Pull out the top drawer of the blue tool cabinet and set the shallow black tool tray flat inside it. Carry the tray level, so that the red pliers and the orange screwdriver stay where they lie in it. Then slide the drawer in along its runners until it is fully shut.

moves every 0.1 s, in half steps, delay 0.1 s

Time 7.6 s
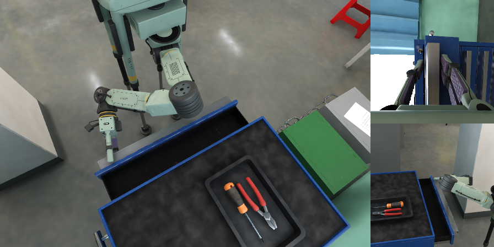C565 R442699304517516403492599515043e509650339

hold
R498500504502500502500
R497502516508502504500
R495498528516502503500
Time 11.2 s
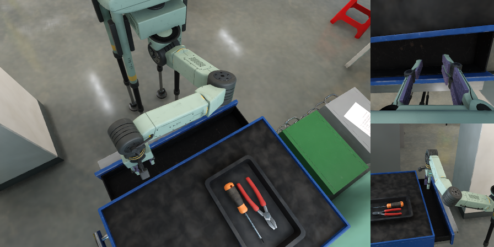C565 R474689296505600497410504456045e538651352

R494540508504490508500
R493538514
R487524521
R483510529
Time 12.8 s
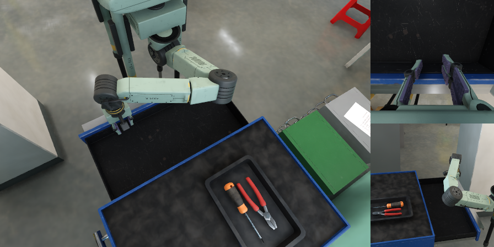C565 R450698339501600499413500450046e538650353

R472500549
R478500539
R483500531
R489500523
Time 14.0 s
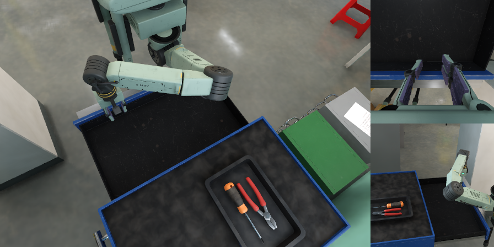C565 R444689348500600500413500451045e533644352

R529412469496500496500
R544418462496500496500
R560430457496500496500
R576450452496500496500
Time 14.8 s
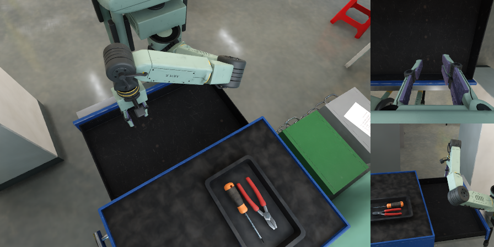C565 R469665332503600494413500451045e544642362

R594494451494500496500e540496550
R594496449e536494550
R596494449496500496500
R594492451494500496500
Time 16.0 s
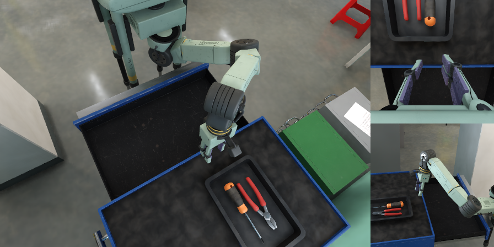C565 R533660299508599485413500451045e559643381

R594500449494498496500
R592502450494500496500
R592502450494500496500
R596504447494500496500
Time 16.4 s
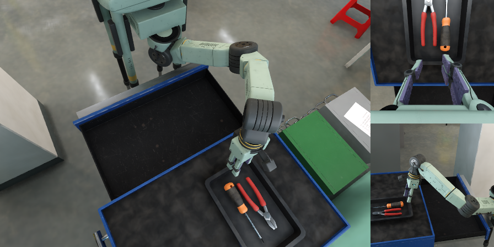C565 R554660289510598482413500450045e559644379

R592506450494500494500
R584508454
R576508458496500496500
R560508465496500496500
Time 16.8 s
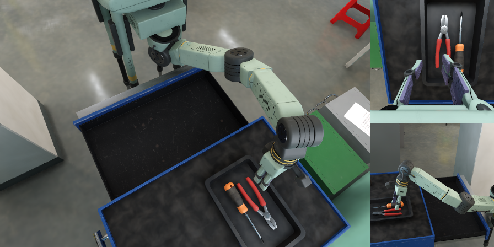C565 R574662279511597480413500450045e554644371

R541506474496500496500
R517502485
R504500494
hold
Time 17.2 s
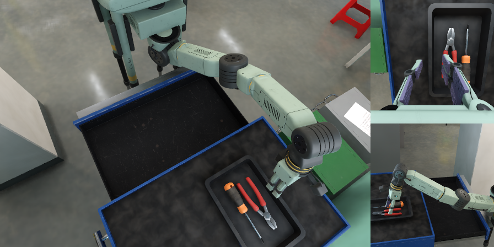C565 R581663275512597478413500451045e549644365

hold
hold
R502514496500500500503
R504530494500500500494
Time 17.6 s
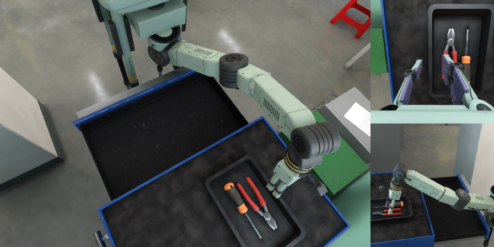C565 R581663275513597478413500450045e549645365

R508544492
R508550490500500500488
R508552490
R508550492
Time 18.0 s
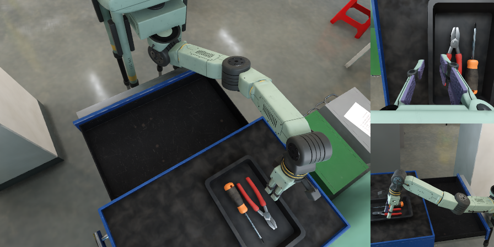C565 R583673273513597478413500450036e552649366

R508540494
R504526494
R502514498
R500506500498500500503
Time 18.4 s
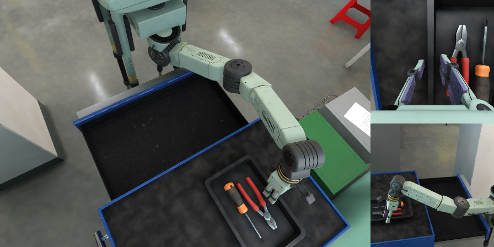C565 R584681271513597478413500450036e555654367

R500500500498500500503
R500498500500500500463
hold
hold
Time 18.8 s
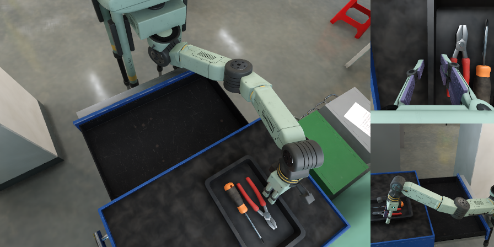C565 R584681271513597477413500450035e555654367

hold
hold
hold
hold
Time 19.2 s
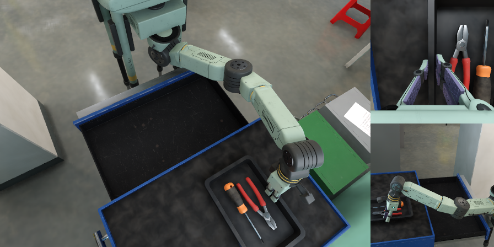C565 R584681271513597477413500450016e555654367

hold
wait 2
R500492500
R500484500498500502500
R500476500498500504500
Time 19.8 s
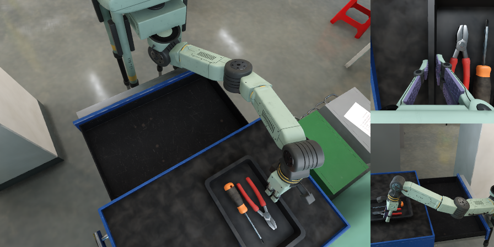C565 R584680271513597478413500451016e555654367

R498470500496498506500
R498470500
R498470500496500506500
R498480500
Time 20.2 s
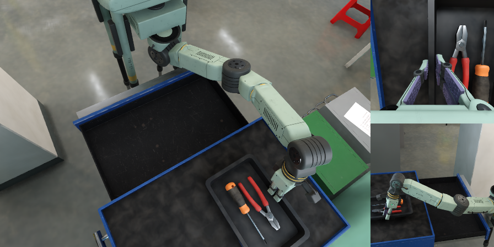C565 R584675271511597477414498450016e553651365

R498490500496500504500
hold
hold
R490494506
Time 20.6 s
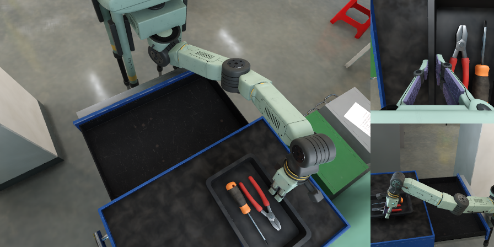C565 R584673271510596475413496450016e552650365

R479492513
R465490522498500504500
R453490528
R440492537e534506540
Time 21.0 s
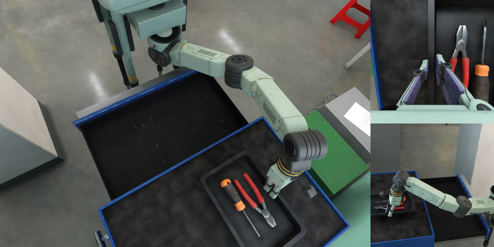C565 R578672274510596475414496450016e556650369

R432494543e532508541
R424494546e528506541
R420496548e524504535
R418496548
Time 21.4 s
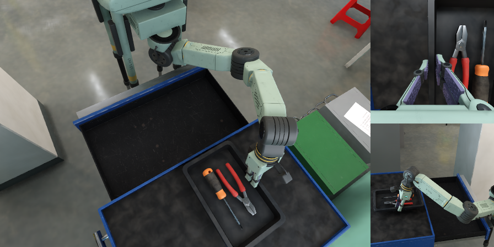C565 R563672283510596474414496450016e562652379

R420498548
R420496546
R422496546
R420496546
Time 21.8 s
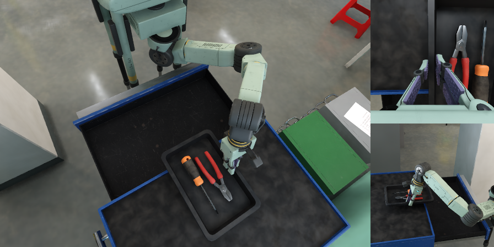C565 R546672293510596474414496450016e566651386

R420496546500502504500
R418496548
R422496546e498496500
R424496546
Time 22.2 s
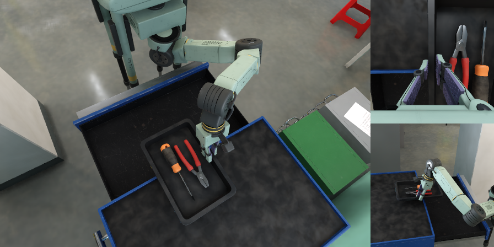C565 R529672303510596474413496450016e566649389

R420498546
R420496546
R420496546
R420496546
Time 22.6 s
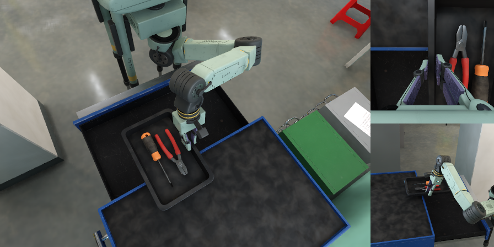C565 R512672313510596475413496450016e565647389

R420496546e481482481
R422496546e479480479
R420498546e475476479
R422504546e475478481
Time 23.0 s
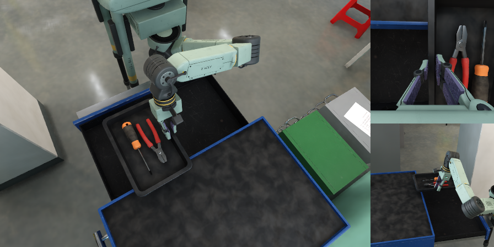C565 R494672323510596475413496450016e561642386

R428514541e475482479
R449534528
R471556515
R488570507e509536482
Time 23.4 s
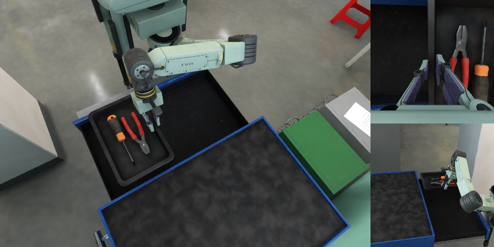C565 R481678331510596474413496450016e556637382

R496572502e512562467
R498572500e515564471
R500568500
R500562502
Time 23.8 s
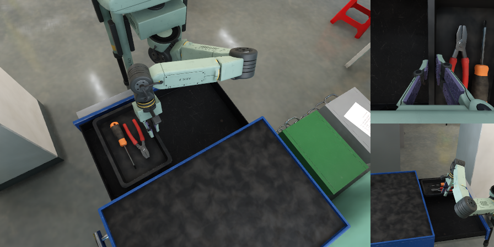C565 R480695331510596475413496450016e558647376

R500550502
R500538500
R500526500
R498518502
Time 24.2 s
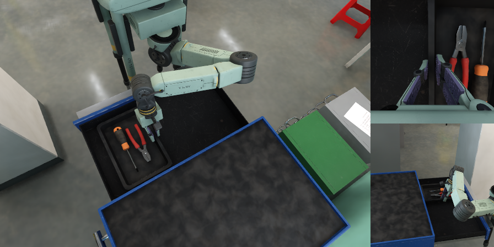C565 R480706331509596475413496450016e560652375

R498514500
R500506500
hold
hold
R500498500
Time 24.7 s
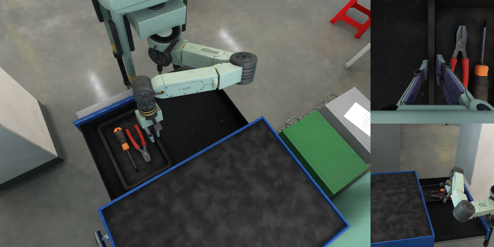C565 R480708331509596475413495451016e560653375

hold
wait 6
R500500500500500500520
hold
hold
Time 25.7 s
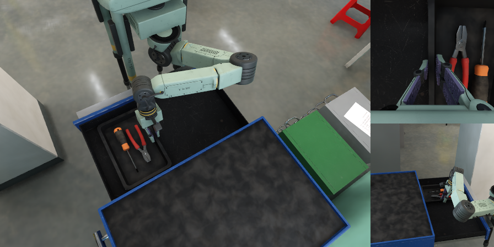C565 R480708331509596475413495451016e560652374

hold
hold
hold
R500498502
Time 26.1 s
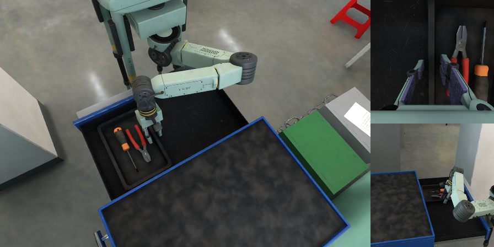C565 R480708331509596475413495451036e560653375

R498488504
R498474508
R496454510
R494434510502500498488
